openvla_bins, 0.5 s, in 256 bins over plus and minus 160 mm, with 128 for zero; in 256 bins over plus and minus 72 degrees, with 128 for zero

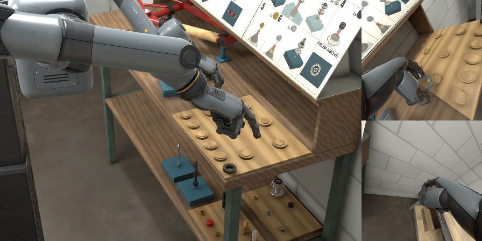R 96 35 1260, 9 83 55, 99 -1 -15, 0, tips 35 77 95, 30 110 121, 6 40 65, -13 38 60. L 77 -100 1972, 0 83 56, -99 -7 11, 54, tips 17 -11 124, 27 -81 125, 6 -81 125, -13 -41 59. Base. Camera 1094, 0 -83 -56

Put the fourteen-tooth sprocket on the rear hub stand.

128 128 128 128 128 128 0 128 128 128 128 128 128 128 128 128 128 128 128 120 106 130 129 141 137 104 128 128 128 128 128 128 128 128 128 128 128 128 128 128 128
